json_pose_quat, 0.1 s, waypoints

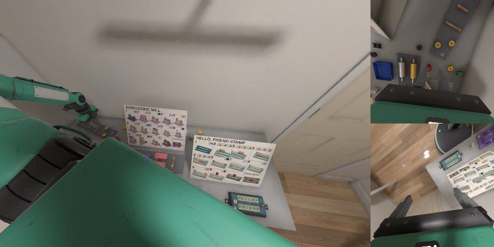R 409 -408 495, 0 0 -100, 0 100 0, 110. L 281 782 191, 0 -1 -100, 94 33 0, 27. Base. Head 29 52. Camera 123 41 825, 54 30 -79, 48 -88 0
{"right": {"position": [0.409, -0.408, 0.495], "rotation": [0.002, 0.000, -1.000, 0.001], "gripper": 0.110}, "left": {"position": [0.281, 0.782, 0.191], "rotation": [0.001, 0.578, 0.816, -0.002], "gripper": 0.027}, "base": [0.000, 0.000, 0.000], "head": [0.501, 0.900]}

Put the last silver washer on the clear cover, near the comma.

{"right": {"position": [0.407, -0.409, 0.495], "rotation": [0.000, 0.000, -1.000, 0.000]}, "left": {"position": [0.280, 0.780, 0.192], "rotation": [0.001, 0.578, 0.816, 0.000], "gripper": 0.026}, "base": [0.023, 0.028, -0.002], "head": [0.493, 0.899]}
